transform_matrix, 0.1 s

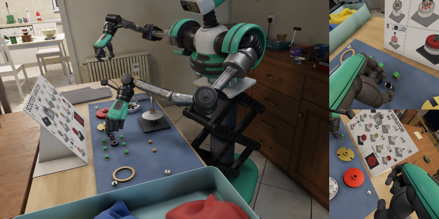R 490 -333 263, 0 0 -100, 94 35 0, 20, tips 16 22 107, 17 71 107, 6 43 74, -10 40 66, -22 39 59. L 634 13 56, 18 -18 -97, -71 -70 0, 18, tips 15 -24 125, 16 -70 126, 6 -44 74, -10 -40 66, -22 -39 60. Base. Camera 913 922 572, -47 -78 -43, -84 54 -6
right matrix: -0.345 0.938 -0.004 0.490 0.939 0.345 -0.001 -0.333 0.001 -0.004 -1.000 0.263; gripper: 0.020; thumb: 0.016 0.022 0.107; index: 0.017 0.071 0.107; middle: 0.006 0.043 0.074; ring: -0.010 0.040 0.066; little: -0.022 0.039 0.059
left matrix: 0.677 -0.714 0.179 0.634 -0.691 -0.700 -0.179 0.013 0.253 -0.003 -0.967 0.056; gripper: 0.018; thumb: 0.015 -0.024 0.125; index: 0.016 -0.070 0.126; middle: 0.006 -0.044 0.074; ring: -0.010 -0.040 0.066; little: -0.022 -0.039 0.060
base: 0.000 0.000 0.000

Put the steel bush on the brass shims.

right ring: -0.010 0.040 0.065; little: -0.021 0.039 0.059
left matrix: 0.678 -0.713 0.179 0.634 -0.690 -0.701 -0.179 0.014 0.253 -0.003 -0.967 0.044; little: -0.021 -0.039 0.060
